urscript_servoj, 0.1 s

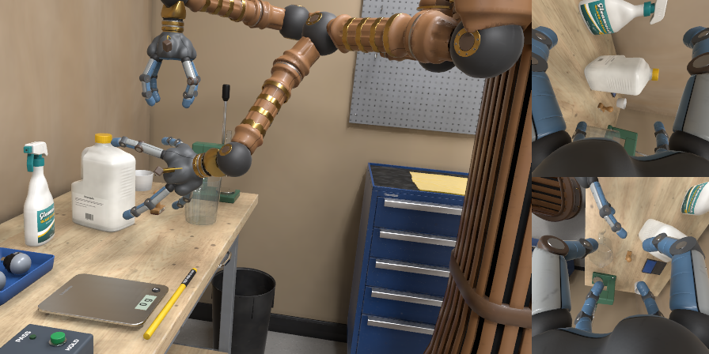R joints 21 97 -87 70 95 -95 82, 815 -74 1290, 0 0 -100, 85 -53 0, 109, tips 0 -64 179, 64 0 179, 0 64 179, -64 0 179. L joints -48 96 137 108 3 -71 85, 827 64 1098, 89 -32 -32, 45 51 73, 195, tips 0 127 168, 127 0 168, 0 -127 168, -127 0 168. Torso joints 505. Camera 344 1256 1432, 13 -96 -24, -98 -16 8
servoj([0.3600, 1.6904, -1.5226, 1.2227, 1.6620, -1.6578, 1.4304]) # right
rq_move(112) # right
set_thumb([0.000, -0.064, 0.179]) # right
set_index([0.064, 0.000, 0.179]) # right
set_middle([0.000, 0.064, 0.179]) # right
set_ring([-0.064, 0.000, 0.179]) # right
servoj([-0.8310, 1.6696, 2.3944, 1.8789, 0.0593, -1.2449, 1.4881]) # left
rq_move(0) # left
set_thumb([0.000, 0.127, 0.168]) # left
set_index([0.127, 0.000, 0.168]) # left
set_middle([0.000, -0.127, 0.168]) # left
set_ring([-0.127, 0.000, 0.168]) # left
set_torso([0.505])

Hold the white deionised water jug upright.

servoj([0.3405, 1.6840, -1.5245, 1.1970, 1.6571, -1.6559, 1.5188]) # right
set_index([0.065, 0.000, 0.179]) # right
set_middle([0.000, 0.065, 0.179]) # right
set_ring([-0.065, 0.000, 0.179]) # right
servoj([-0.8889, 1.6245, 2.4017, 1.7986, 0.2157, -1.1371, 1.5267]) # left
